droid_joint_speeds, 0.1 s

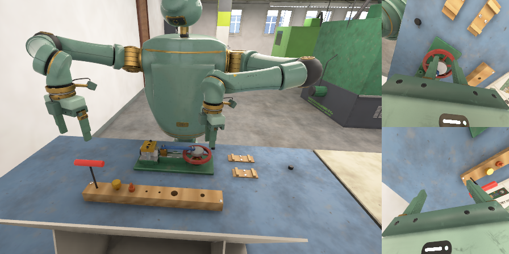R joints 120 56 -112 104 -110 101 -147, 471 -302 180, 0 0 -100, 34 94 0, 98. L joints 101 38 -100 126 118 -98 48, 366 125 111, 0 -1 -100, 94 34 0, 32. Torso joints 344. Base. Camera 953 88 473, -88 -5 -46, -7 100 2

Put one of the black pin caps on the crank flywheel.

[0.00, 0.00, 0.00, 0.01, 0.00, 0.00, 0.01, 0.11, 0.05, 0.86, -0.12, 0.31, -0.16, 0.05, 0.19, 0.71, 0.000, 0.000, 0.000, 0.00]
